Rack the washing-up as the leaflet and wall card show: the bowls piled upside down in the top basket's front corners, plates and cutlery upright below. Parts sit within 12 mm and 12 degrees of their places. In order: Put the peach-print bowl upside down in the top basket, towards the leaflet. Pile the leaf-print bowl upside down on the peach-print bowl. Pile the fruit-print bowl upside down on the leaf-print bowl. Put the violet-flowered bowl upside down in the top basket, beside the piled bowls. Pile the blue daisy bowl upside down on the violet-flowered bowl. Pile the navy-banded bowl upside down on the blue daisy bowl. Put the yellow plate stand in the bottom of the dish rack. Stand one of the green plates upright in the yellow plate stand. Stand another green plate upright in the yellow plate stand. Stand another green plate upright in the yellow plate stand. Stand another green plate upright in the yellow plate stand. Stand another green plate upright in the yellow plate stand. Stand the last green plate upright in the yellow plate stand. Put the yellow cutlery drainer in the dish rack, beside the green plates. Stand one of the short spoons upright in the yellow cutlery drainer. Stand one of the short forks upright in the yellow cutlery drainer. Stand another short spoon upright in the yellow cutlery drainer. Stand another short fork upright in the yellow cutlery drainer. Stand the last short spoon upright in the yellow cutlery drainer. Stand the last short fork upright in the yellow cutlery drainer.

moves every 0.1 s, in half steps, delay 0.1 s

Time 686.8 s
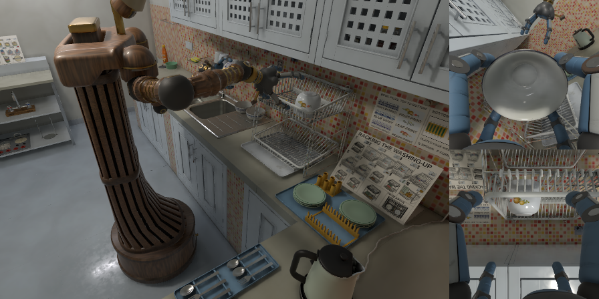C533 R570619568576544548489436576189t500396678i604500679m500604679r396500679e461578446 L509634677564483425424500435141t500581679i579499679m500421679r419500679e381706707

hold
hold
hold
hold
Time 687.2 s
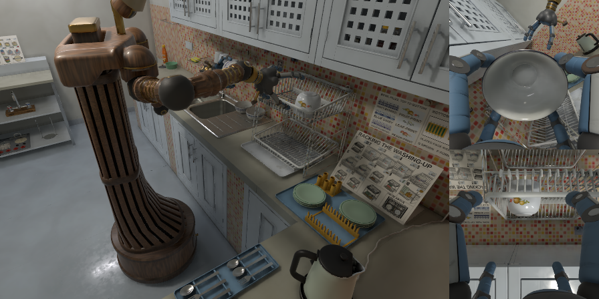C533 R570619568576544548489436576189t500396678i604500679m500604679r396500679e461578446 L509634677564481425424500435141t500581679i579499679m500421679r419500679e382706706

hold
L496500501
R496496501
hold
Lm501525498r526498499
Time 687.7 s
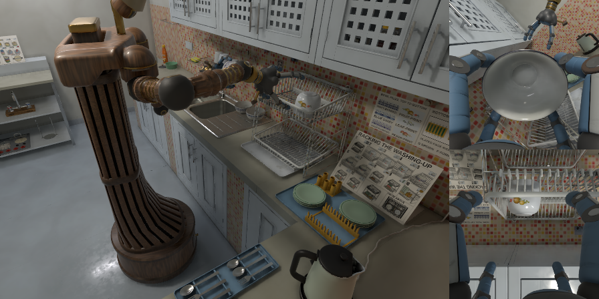C533 R570619568576544548489436576189t500396678i604500679m500604679r396500679e461578446 L509634677564481425424500435141t500581679i579499679m500421679r419500679e381707706

hold
R486500514506498504500i501500500m500501500r499500500
R465504538516494514500
R448506557523494522500t500499500m500501500
R447508564526494525500i501500500e522516509
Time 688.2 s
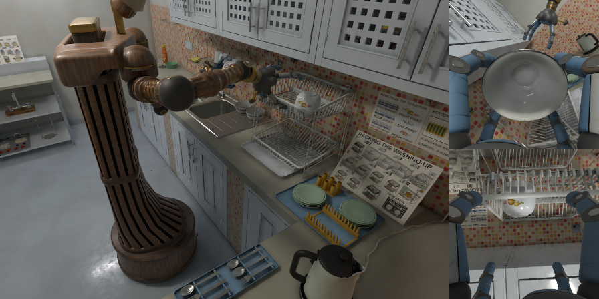C533 R565620573571545553492430571190t500396678i605500679m500605679r395500679e462580446 L509634677564481425424500435141t500581679i579499679m500421679r419500679e382707706

R449510565526492525500m500501500r499500500e525520510
R448510568526492525500
R449508570526492525500t500499500i501500500
R451508569525492523500
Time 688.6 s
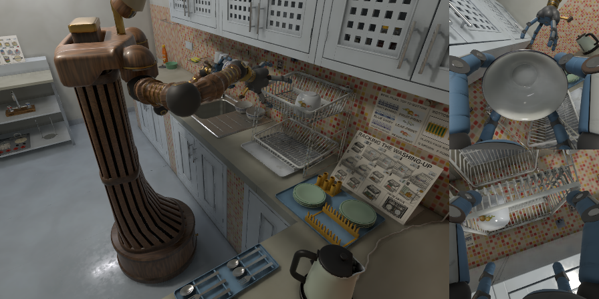C533 R554623589559546566504416555192t500394678i606500679m500606678r394500679e468588448 L509634677564481425424500435141t500581679i579499679m500421679r419500679e381707706

R448508568525492523500i501500500m500501500r499500500e536550517
R446506569526490525500e534548517
R445506567526490525500t500499500i501500500e536560523
R447506566525492523500e536570523 Le499496509
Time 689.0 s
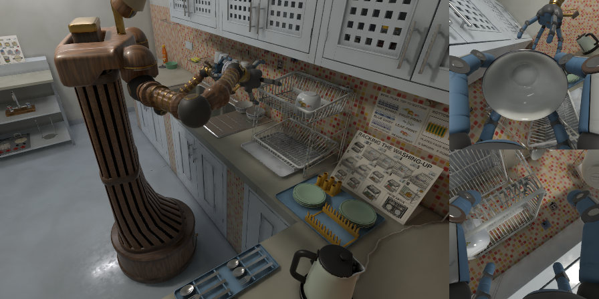C533 R542624604547542578518409538194t500393678i607500679m500607678r393500678e476601452 L509634677564481425424500435141t500581679i579499679m500421679r419500679e381706705

R449508565525492523500i501500500m500501500r499500500e536574528
R450510567526492525500e536586534 Le502500506
R451508569526492525500t500499500i501500500e535596543
R452510568525492523500e531596544
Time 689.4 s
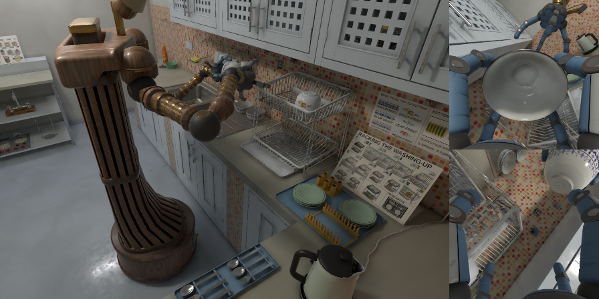C533 R531626620535533588534408521195t500392678i608500679m500608678r392500678e483620459 L509634677564481425424500435141t500581679i579499679m500421679r419500679e381706707

R452512568525494523500t500499501m500501501r499500501e527604552
R448510568526494525500
R444508567528492524500t500499500i501500500
R444508563528492524500t500499500
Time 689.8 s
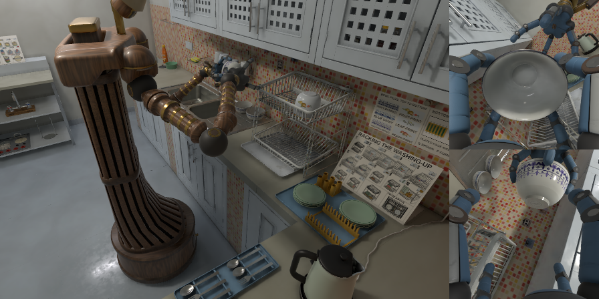C533 R520628635525521595551414506195t500391679i609500679m500610679r390500679e487645471 L509634677564481425424500435141t500581679i579499679m500421679r419500679e381706707

R455506551521494518500
R475502524510498509500
hold
hold
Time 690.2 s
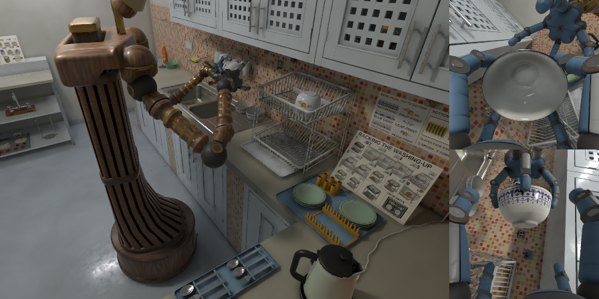C533 R513629644520512597560420497195t500390679i610500679m500609679r390500679e486658479 L509634677564481425424500435141t500581679i579499679m500421679r419500679e381706707

hold
hold
hold
R499500498
hold
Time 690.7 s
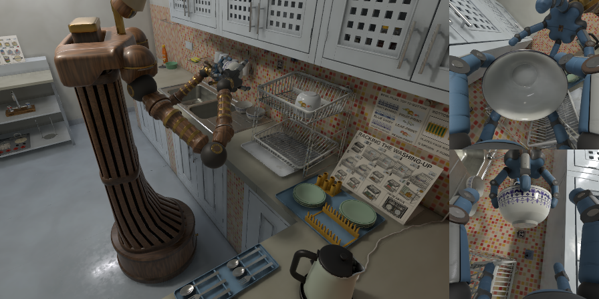C533 R513629644520512597560420497195t500390679i610500679m500609679r390500679e486658479 L509634677564481425424500435141t500581679i579499679m500421679r419500679e381706707

hold
hold
R503500525
R509504548e530504549 Lt499485500i476500499m502526498
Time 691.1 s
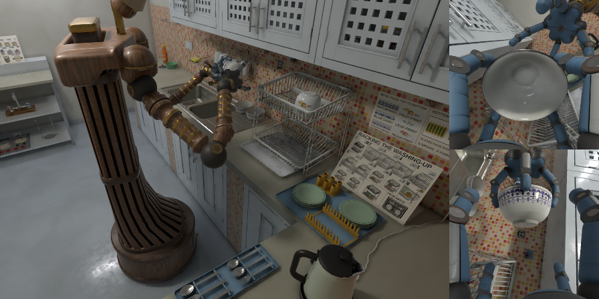C533 R513629646520511597560420497195t500390679i610500679m500609679r390500679e487658481 L509634677564481425424500435141t500581679i579499679m500421679r419500679e381706707

R510506558499500498500e533506556 L498498501
R507504555
R506502553
R508500552
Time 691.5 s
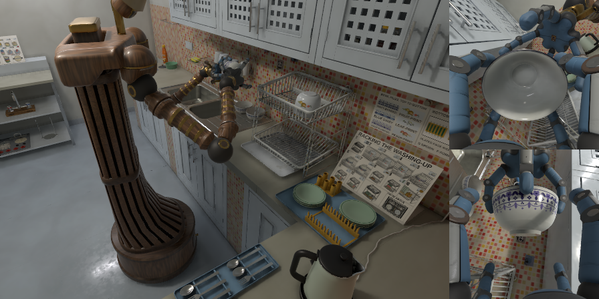C533 R516631659520512597559420498195t500390679i610500679m500609679r390500679e494660494 L509634677564481425424500435141t500581679i579500679m501421679r420500679e381706707

R507500555500500500500
R506500553
R503500531
R500498506
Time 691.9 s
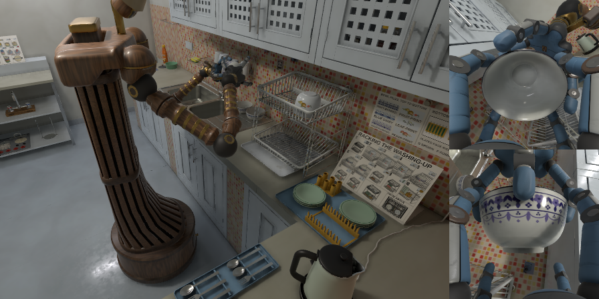C533 R518632670519512597560420498195t500390679i610500679m500609679r390500679e498661504 L509634678564481425424500435141t500581679i579500679m501421679r420500679e381706707

R499496496
Rt500503500i496500500m500498500r503500500
Rt500505500i494500500m500495500r505500500
Rt500505500
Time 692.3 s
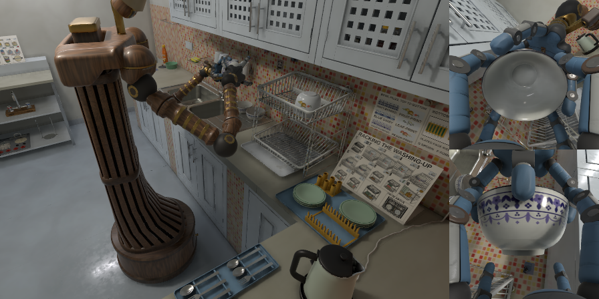C533 R518631669520512597560420498192t500394679i605500679m500606679r394500679e498662505 L509634677564481425424500435141t500581679i579500679m501421679r420500679e381706706

Rt500504500i495500500m500496499r503500499
Rt500498500i495500500m500496499r503500499
Ri495500500m500496499r504500499 Lt499485499i476499498m500526497r525500498
Ri500500501m500495500r505500500
Ri501500500m500494500r505500500
R499498498m500494500r506500500
Rm500494500r505500500
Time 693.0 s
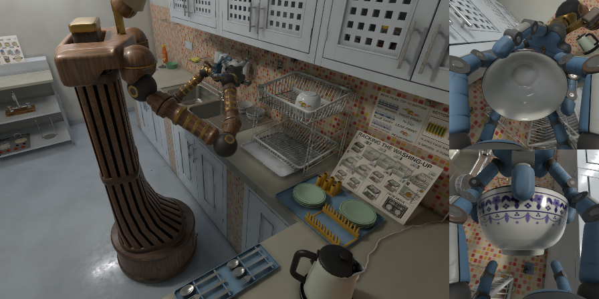C533 R518631669520512597559420498184t500392679i603500679m500596679r403500679e498662505 L509634677564481425424500435141t500581678i579500679m500421679r420500679e381706707

Rm500494500r505500500
Rm500494500r506500500
Rm500494500r506500500
Rm500494500r506500500
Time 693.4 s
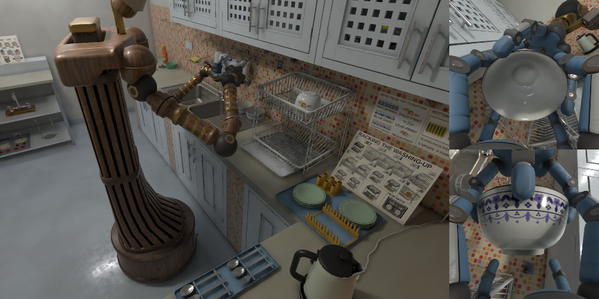C533 R518631669520512597559420498178t500392679i603500678m500589678r410500679e498662505 L509634677564481425424500435141t500581678i579500679m500421679r420500679e381706707

Rm500494500r506500500
Rm500494500r506500500
R497500497m500494500r506500500
Rm500494500r506500500
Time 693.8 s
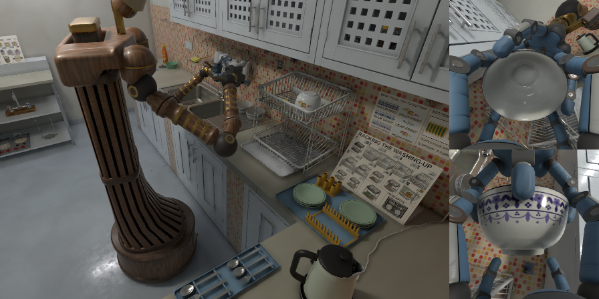C533 R518631669520512597559420498171t500392679i603500678m500582678r416500678e498662505 L509634677564481425424500435141t500581678i579500679m500421679r419500679e381706707

R497498499m500494500r506500500
R499496498m500494500r506500500
Rm500494500r506500500
R499498498m500494500r506500500
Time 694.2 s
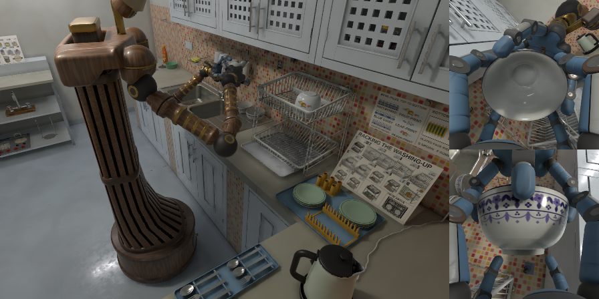C533 R519631669520512597559420498164t500391679i603500678m500575678r423500678e498662505 L509634677564481425424500435141t500581678i579500679m500421679r420500679e381706707

R498498501m500494500r506500500
R497498499m500495500r505500500
Rm500495500r505500500
Rm500495500r505500500
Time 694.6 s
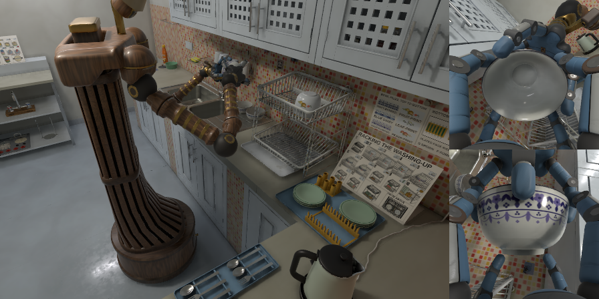C533 R519631669520512597559420498158t500391679i603500678m500569678r429500678e498662505 L509634677564481425424500435141t500581678i579500679m500421679r420500679e381706707

R497498497m500495500r505500500
Rm500495500r505500500 Lt499485500i477498498m500525498r526500498
Rm500495500r505500500
Rm500495500r505500500
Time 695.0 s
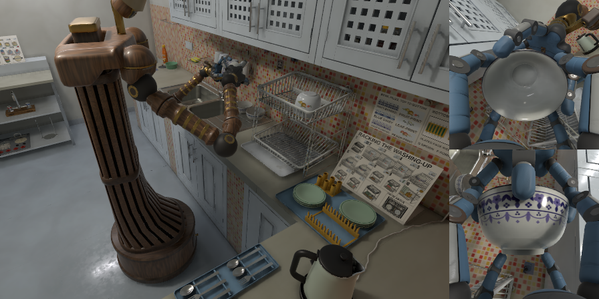C533 R518631669520512597559420498153t500391679i603500678m500564678r435500678e498662505 L509634677564481425424500435141t500581679i579499679m500421679r419500679e381706707

Rm500495500r505500500
Rm500495500r505500500
Rm500496500r505500500
Rm500496500r505500500
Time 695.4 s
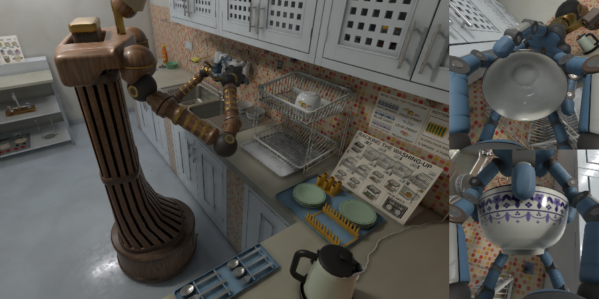C533 R518631669520512597559420498148t500391678i603500678m500558679r440500679e498662505 L509634677564481425424500435141t500581679i579499679m500421679r419500679e381706707

Rm500496500r505500500
Rm500496500r505500500
Rm500496500r505500500
Rm500496500r504500500
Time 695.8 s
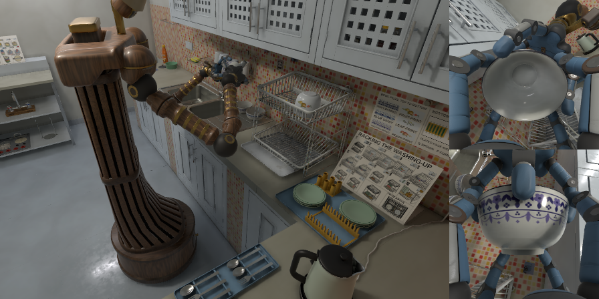C533 R518631669520512597559420498143t500391678i603500678m500554679r446500679e498662505 L509634677564481425424500435141t500581679i579499679m500421679r419500679e381706707

Rm500496500r504500500
Rm500496500r504500500
R499498496m500496500r504500500
Rm500496500r504500500
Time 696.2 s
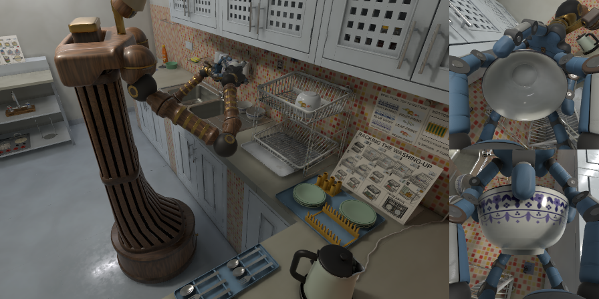C533 R519631669520512597559420498139t500391678i603500678m500549678r451500679e498662504 L509634677564481425424500435141t500581679i579499679m500421679r419500679e381706707

Rm500496500r504500500
Rm500496500r504500500
Rm500496500r504500500
Rm500496500r504500500
